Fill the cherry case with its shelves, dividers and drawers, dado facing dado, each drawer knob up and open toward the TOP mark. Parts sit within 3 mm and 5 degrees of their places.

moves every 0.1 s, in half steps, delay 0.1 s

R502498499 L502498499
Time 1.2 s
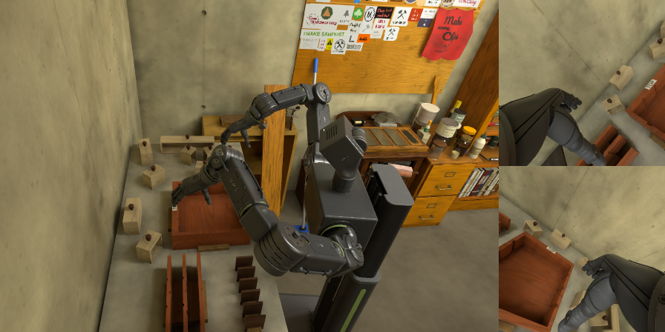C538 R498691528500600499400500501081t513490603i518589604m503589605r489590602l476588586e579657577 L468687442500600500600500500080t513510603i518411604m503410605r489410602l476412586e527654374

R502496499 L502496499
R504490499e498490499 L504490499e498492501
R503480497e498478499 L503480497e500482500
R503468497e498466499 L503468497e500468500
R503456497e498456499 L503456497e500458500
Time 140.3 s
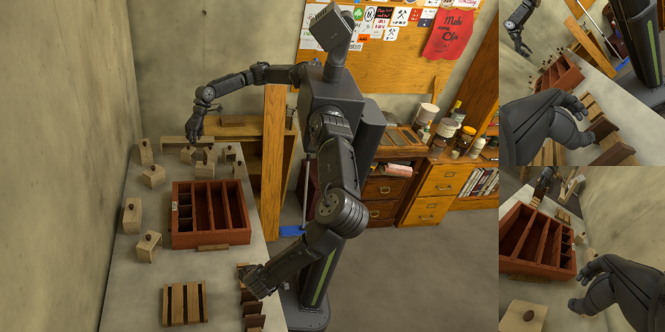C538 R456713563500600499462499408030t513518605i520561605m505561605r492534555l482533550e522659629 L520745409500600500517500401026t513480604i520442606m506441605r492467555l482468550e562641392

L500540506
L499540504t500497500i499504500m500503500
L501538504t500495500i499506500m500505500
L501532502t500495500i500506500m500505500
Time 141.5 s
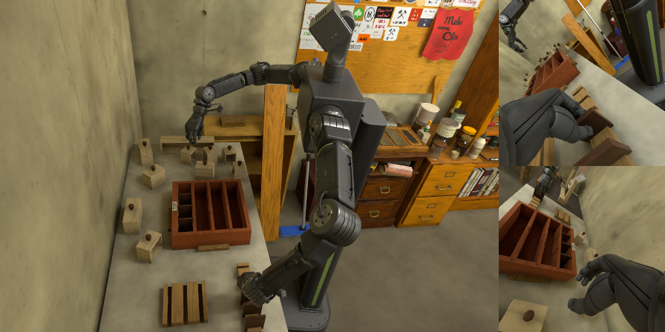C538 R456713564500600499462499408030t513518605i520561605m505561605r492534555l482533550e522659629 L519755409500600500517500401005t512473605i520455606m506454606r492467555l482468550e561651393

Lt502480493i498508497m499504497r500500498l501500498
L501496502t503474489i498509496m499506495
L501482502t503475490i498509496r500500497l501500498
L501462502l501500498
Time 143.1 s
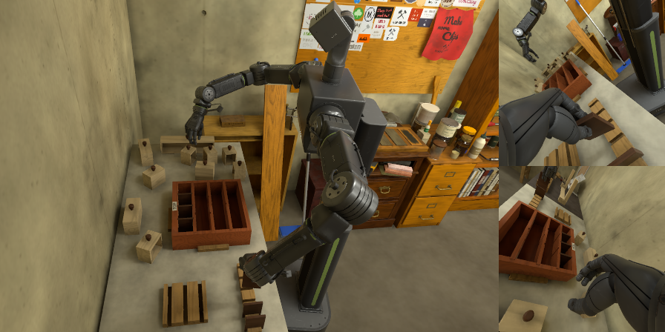C538 R456713563500600499462499408030t513518605i520561605m505561605r492534555l482533550e522659629 L519731409500600500517500401002t511472605i520458605m505455605r492466548l482466543e563628391

hold
L490498522496500501500t506479492i498506497m499507497r499499499l500499500
L476498545494498500500t506481493i498505498m499506497
L459498579489496499500t506483494i498504498m499505498
L444498607485494498500t506484495m500504498r500499500
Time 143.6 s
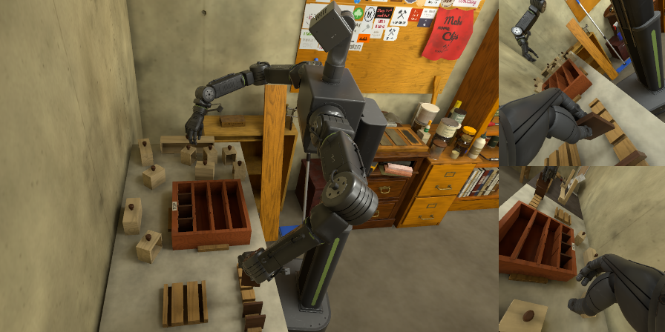C538 R456713563500600499462499408030t513518605i520561605m505561605r492534555l482533550e522659629 L517731412500600498517498402003t511472605i520458605m505455605r491464547l482465543e563629391

L434498627483494499500t505485495i499504498
L428496635481492499500i500504498
L426494635479490500500t504486495i500503498m500503498e469608514
L423494634479490500500e451620525
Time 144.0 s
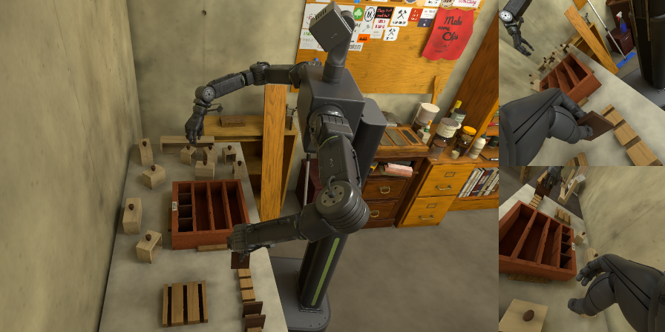C538 R456713564500600499462499408030t513518605i520561605m505561605r492534555l482533550e522659629 L507732431502599489520489403003t512472605i520457606m505455605r491464547l482465543e561638392

L424494636479490500500
L423496638479490500500t504487496
L425496638479490498500
L426494635479490498500
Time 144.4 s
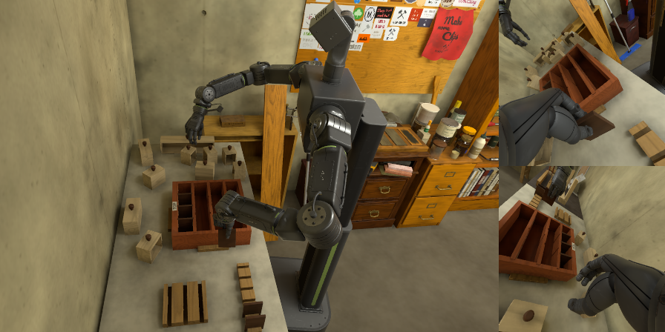C538 R456713563500600499462499408030t513518605i520561605m505561605r492534555l482533550e522658629 L495731453504597478525477406003t513472605i520457606m506454605r491464547l482465543e551659397

L431496632479492498500t503487496e386584601
L434500627480492498500m499503499e380548601
L441504616483494499500e382518594
L447510602485494498500e392498587
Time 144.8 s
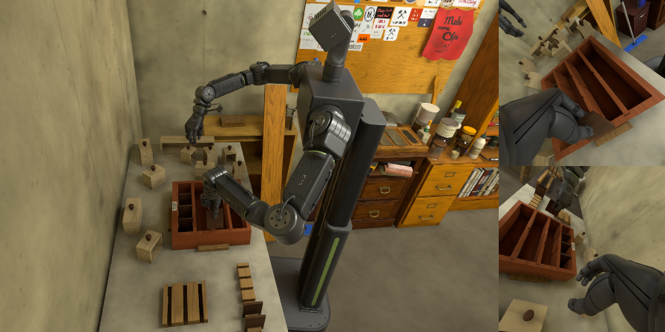C538 R455713564500600499462499408030t513518605i520561605m505561605r492534555l482533550e522658629 L482731475508594466529466411003t513472605i520457606m505454605r491464547l482465543e533675413

L456514582487496498500e411492579
L462516568489496499500e427488570
L471516555e443486559
L478514544494498500500e454484547
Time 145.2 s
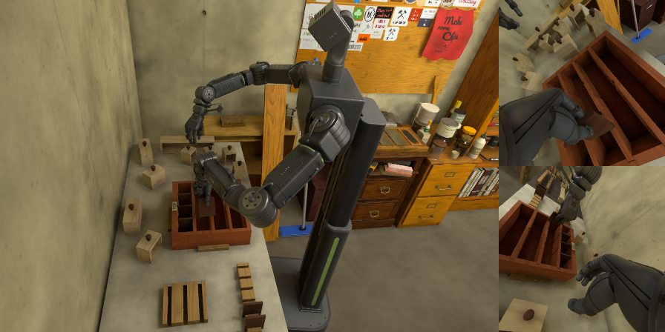C538 R455714564500600499462499408030t513518605i520561605m505561605r492534555l482533550e522658629 L473733491511590458531457415004t513472605i520457606m505454605r491464547l482465543e514673429

L487508527e470488532
L493504512e484492517
L499500502
hold
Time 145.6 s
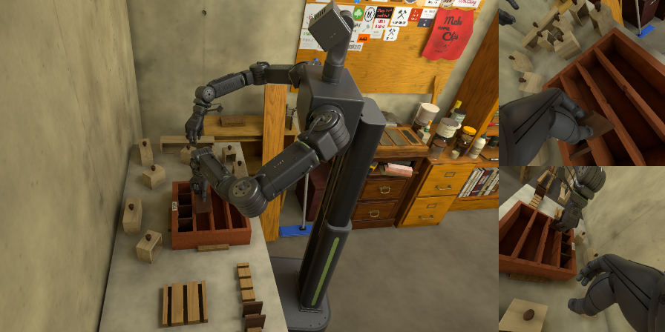C538 R456714564500600499462499408030t513518605i520561605m505561605r492534555l482533550e522658629 L471735496511589456531455416004t513472605i520457606m505454605r491464547l482465543e510672433

hold
hold
hold
hold
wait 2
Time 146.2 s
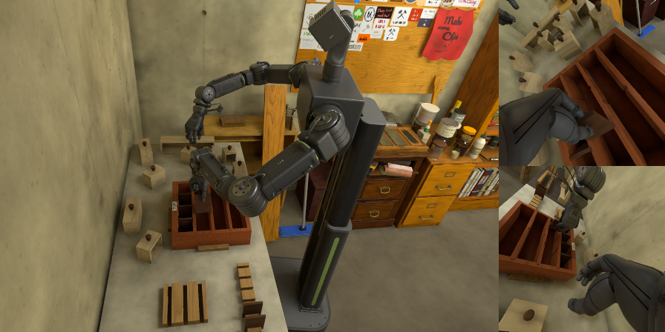C538 R456714564500600499462499408030t513518605i520561605m505561605r492534555l482533550e522658629 L470735496511589456531455416004t513472605i521457606m505454605r491464547l482465543e510672433

L503500497
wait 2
Lt502487496i499503499
L502498499
hold
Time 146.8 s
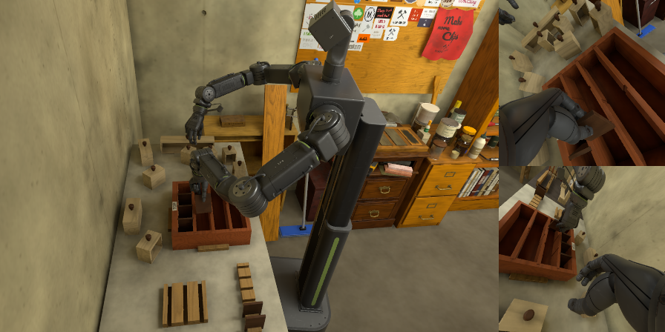C538 R456714564500600499462499408030t513518605i520561605m505561605r492534555l482533550e522658629 L471735496511589456531455416004t513472605i521457606m505454605r491464547l482465543e511672433

L502498499502502499500
L501498502506506498500
L499498502506508498500
L498500501506508498500
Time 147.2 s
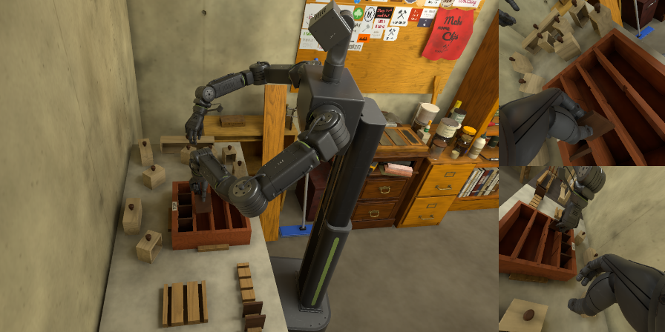C538 R456714564500600499462499408030t513518605i520561605m505561605r492534555l482533550e522658629 L470735496511590458529456415004t513472605i521457606m505454605r491464547l482465543e511672433

L500500500504506499500
hold
hold
hold
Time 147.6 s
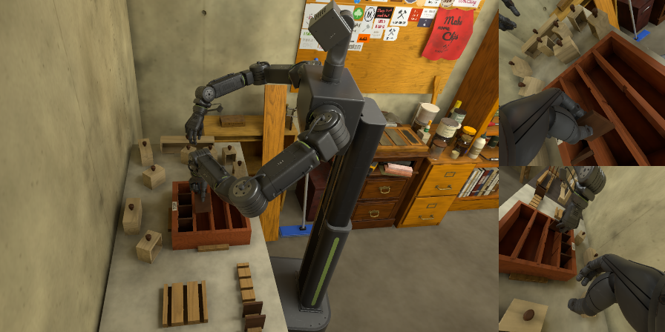C538 R456714564500600499462499408030t513518605i520561605m505561605r492534555l482533550e522658629 L470735496510591459526458413004t513472605i521457606m505454605r491464547l482465543e511672433

L501500498502502499500
L501502498
L501504498502502499500
L501506498
L499504498501502498500
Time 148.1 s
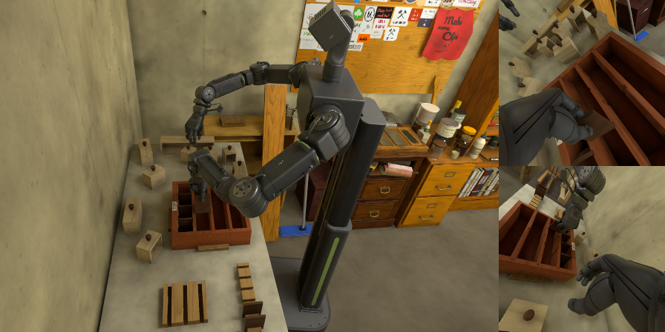C538 R456714564500600499462499408030t513518605i520561605m505561605r492534555l482533550e522658629 L470736496510591460525459413004t513472605i521456606m505454605r491464547l482465543e511672433

L498502501501504498500
L498500501501506498500t501487496i498504498
L498500501501508498500
L499500502501508498500
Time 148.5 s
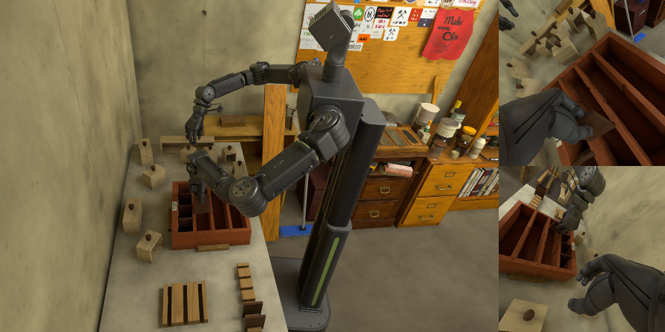C538 R456714564500600499462499408030t513518605i520561605m505561605r492534555l482533550e522658629 L469737496511591460522459412003t512472605i520457606m505454605r491464547l482465543e510672434

L499500502501508498500
L501500502499506498500
hold
hold
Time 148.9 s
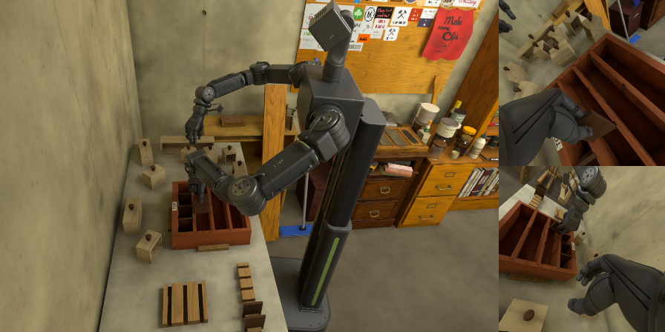C538 R456714564500600499462499408030t513518605i520561605m505561605r492534555l482533550e522658629 L469737496511591460518459411004t512472605i520457606m505454605r491464547l482465543e510672435

hold
L504500499505502503500
L506500498508502506500
L508500498507502510500
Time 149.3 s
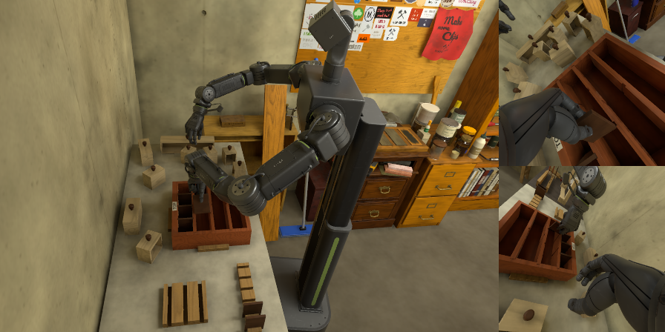C538 R456714564500600499462499408030t513518605i520561605m505561605r492534555l482533550e522658629 L469737497510591461518460410004t512472605i520457606m505454605r491464547l482465543e510672435

L508502498504500513500
L508502500500500515500
L507502502500498513500
L505500503498496509500
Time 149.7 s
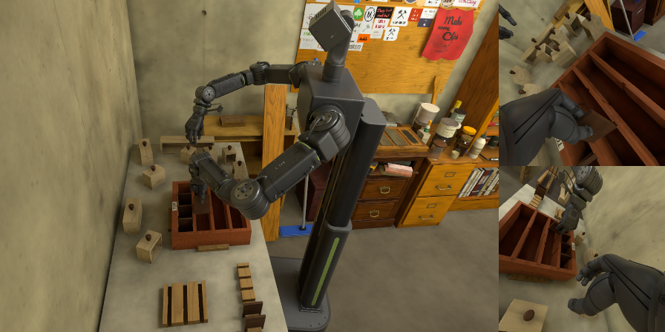C538 R456713564500600499462499408030t513518605i520561605m505561605r492534555l482533550e522658629 L470737497502593462521463410004t512472605i520457606m505454605r491464547l482465543e512673432

L503500503500492506500
L502500501502490506500
L502500499507490504500
L506498492519492507500
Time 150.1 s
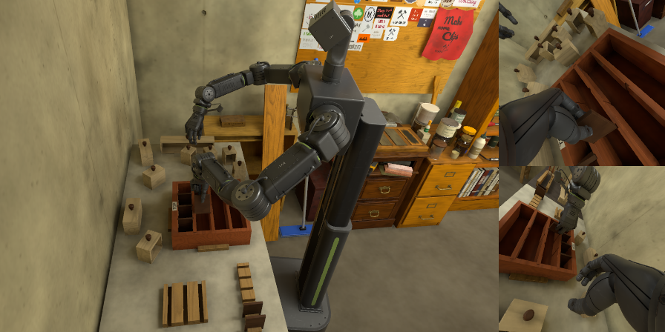C538 R456714564500600499462499408030t513518605i520561605m505561605r492534555l482533550e522658629 L470738497501593463526464410004t512472605i520457606m505454605r491464547l482465543e513673431

L508496485530496508500
L510496476540498509500
L508498472545500510500
L507500469544502508500
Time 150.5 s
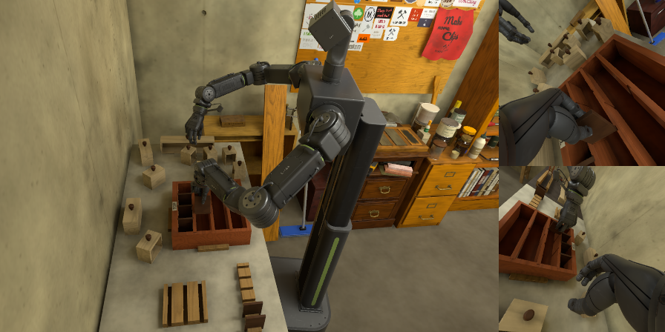C538 R456713564500600499462499408030t513518605i520561605m505561605r492534555l482533550e522658629 L471737495497598482529484406003t512472605i519457606m505454605r491464547l482465543e520674422

L508504470540502509500
L504504478529500506500
hold
hold
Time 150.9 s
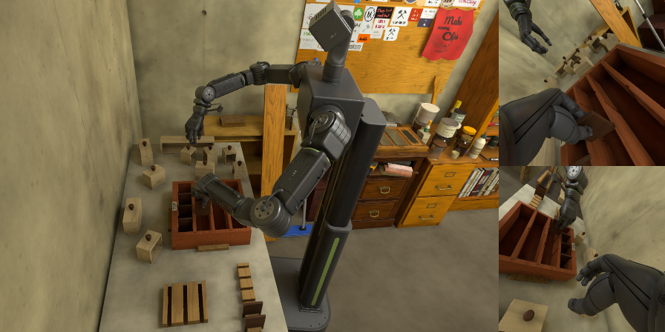C538 R456713564500600499462499408030t513518605i520561605m505561605r492534555l482533550e522658629 L471738491494600500529502404003t512472605i519457606m505454605r491464547l482465543e526674417

hold
hold
L506504498501498504500
L508510498504496507500
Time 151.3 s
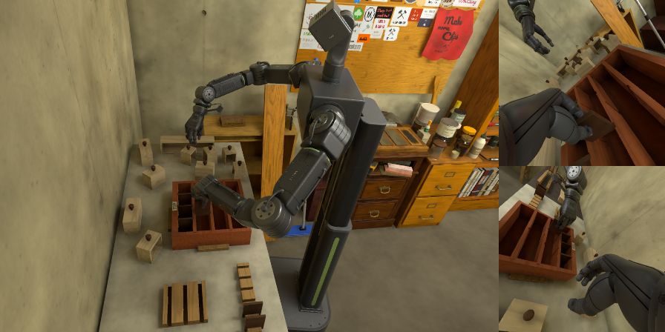C538 R456714564500600499462499408030t513518605i520561605m505561605r492534555l482533550e522658629 L471738491493600501530503405003t512472605i519457606m505454605r491464547l482465543e527674416

L508520498
L506530498
L502542499501500502500
L502550499
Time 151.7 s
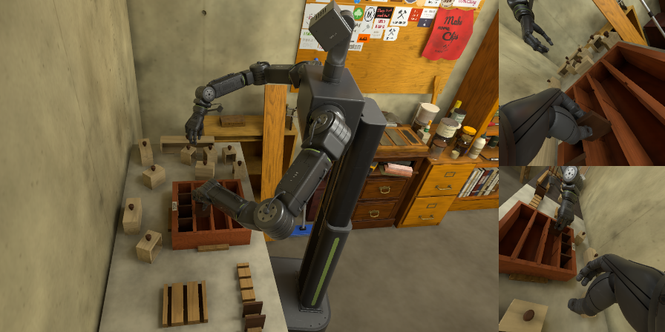C538 R456713564500600499462499408030t513518605i520561605m505561605r492534555l482533550e522658629 L472743491491600503531506405003t512472605i519457606m505454605r491464547l482465543e529676417

L502550501
L502548501
L504542501
L504534499t502487496i500503499
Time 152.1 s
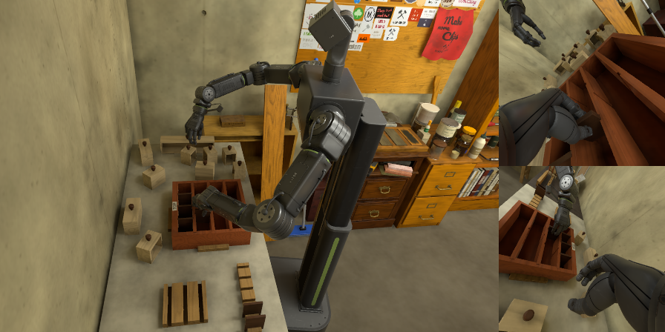C538 R456714564500600499462499408030t513518605i520561605m505561605r492534555l482533550e522658629 L471750491491600503531506405003t512472605i519457606m505454605r491464547l482465543e529678419

L502524499
L502516499
hold
hold
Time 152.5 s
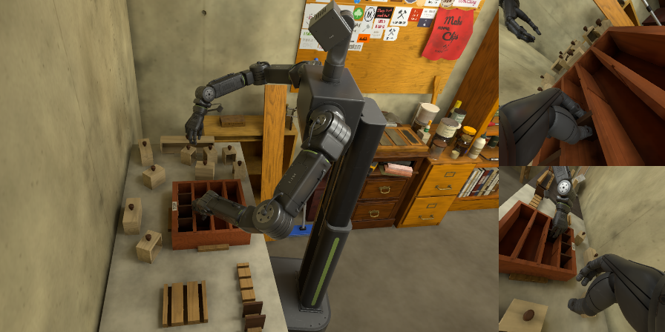C538 R456714564500600499462499408030t513518605i520561605m505561605r492534555l482533550e522658629 L471755491491600503531506405003t512472605i520457606m505454605r491464547l482465543e529680421

hold
Lt502490497i499502499
Lt501497499i500501500m500501500
Lt500501500i500499500m500499500
Lt500501500
Lt500502500i500498501m500498500
Lt500502500i500495501m500497500
Lt501505500i501492500m500494500r500501501l500501501
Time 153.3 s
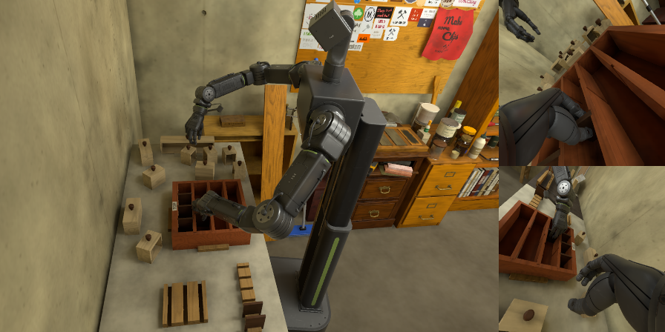C538 R456714564500600499462499408030t513518605i520561605m505561605r492534555l482533550e522658629 L471755491490600503531505405007t511474605i520456606m505452605r491464547l482465543e529681421

Lt501509500i500485499m500489500r500500503l500500502
Lt501506500m500492500r500501504l500501503
Lt500502500i499492500l501502505
Li500498500r500502504
